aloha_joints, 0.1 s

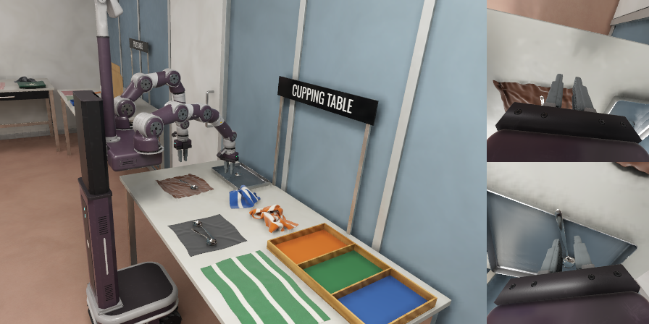R joints -17 75 11 47 2 42 -15, 590 -24 58, 7 5 -100, -51 86 0, 26. L joints 3 41 29 102 0 8 -93, 399 205 83, 0 0 -100, 100 -1 0, 22. Torso joints 805. Base. Camera -451 -1715 885, 52 77 -36, 84 -54 6
[0.047, 0.710, 0.511, 1.781, -0.001, 0.137, -1.631, 0.23, -0.293, 1.318, 0.191, 0.823, 0.035, 0.725, -0.266, 0.27, 0.805, 0.000, 0.000, 0.000]

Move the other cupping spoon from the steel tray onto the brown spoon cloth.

[0.047, 0.711, 0.511, 1.781, 0.000, 0.137, -1.632, 0.23, -0.285, 1.364, 0.162, 0.771, 0.027, 0.754, -0.230, 0.27, 0.805, 0.000, 0.000, 0.000]
